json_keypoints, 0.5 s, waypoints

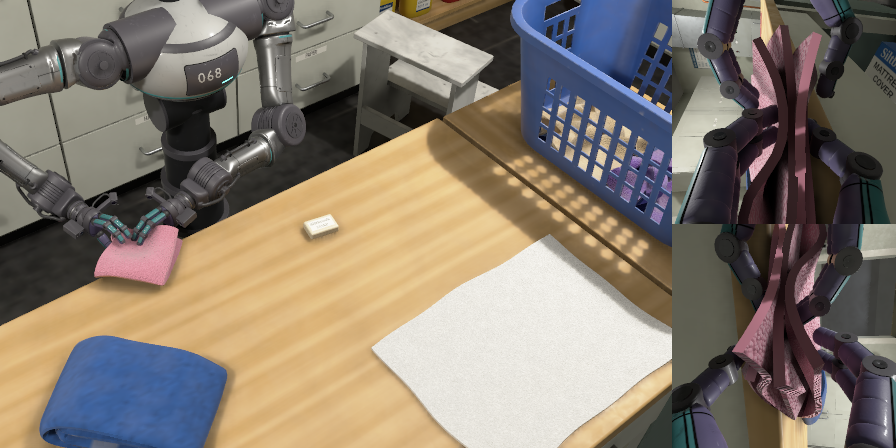R 266 -282 10, 95 29 -14, 13 3 99, 38, tips 0 -28 96, 8 22 97, -8 21 97. L 276 -254 13, 24 -96 -15, -4 15 -99, 9, tips 0 14 96, 8 -6 97, -8 -6 98. Camera 1234 -649 1076, -53 46 -71, 61 79 5
{"right": {"points": [152.5, -316.9, 27.0, 262.1, -282.6, -18.4, 269.9, -280.6, 39.3], "thumb": [0.0, -27.9, 95.8], "index": [7.6, 22.0, 96.8], "middle": [-7.6, 21.5, 96.7]}, "left": {"points": [247.5, -138.7, 30.9, 275.6, -251.7, -1.7, 276.7, -256.0, 27.3], "thumb": [0.0, 14.3, 96.4], "index": [7.6, -6.1, 97.4], "middle": [-7.6, -6.5, 98.2]}}

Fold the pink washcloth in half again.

{"right": {"points": [147.7, -318.8, 29.0, 258.5, -284.2, -7.8, 264.0, -282.7, 32.7], "thumb": [0.0, -18.9, 95.9], "index": [7.6, 12.7, 96.9], "middle": [-7.6, 12.2, 96.7]}, "left": {"points": [247.7, -138.7, 31.6, 276.0, -252.3, 3.3, 276.7, -255.3, 23.6], "thumb": [0.0, -4.2, 87.8], "index": [7.6, 9.0, 89.9], "middle": [-7.6, 9.3, 90.3]}}
